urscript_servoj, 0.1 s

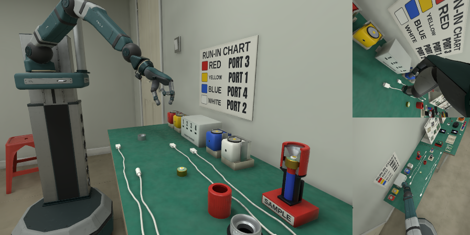R joints -48 53 80 1 -34, 544 537 965, 41 -5 -91, 25 97 7, 17, tips 15 24 124, 15 69 126, 6 43 75. Torso joints 707. Base. Camera 1272 363 1060, -94 28 -21, 29 96 -1
servoj([-0.8460, 0.9191, 1.3987, 0.0089, -0.5986])
rq_move(210)
set_thumb([0.015, 0.024, 0.124])
set_index([0.015, 0.069, 0.126])
set_middle([0.006, 0.043, 0.075])
set_torso([0.707])
set_base([0.000, 0.000, 0.0000])

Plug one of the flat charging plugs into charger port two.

servoj([-0.8289, 1.0509, 1.2687, -0.0261, -0.7638])
set_base([0.000, 0.000, 0.0001])
